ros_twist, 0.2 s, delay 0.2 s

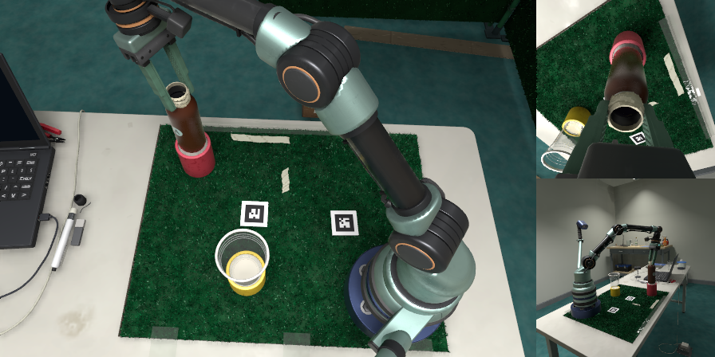R 467 90 242, -24 -5 -97, 19 -98 0, 35. Camera 59 265 770, 33 -31 -89, -68 -74 1

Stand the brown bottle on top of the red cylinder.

twist: {linear: {x: -0.002, y: 0.001, z: -0.002}, angular: {x: 0.00, y: 0.00, z: 0.00}}
gripper: {position: 0.026}
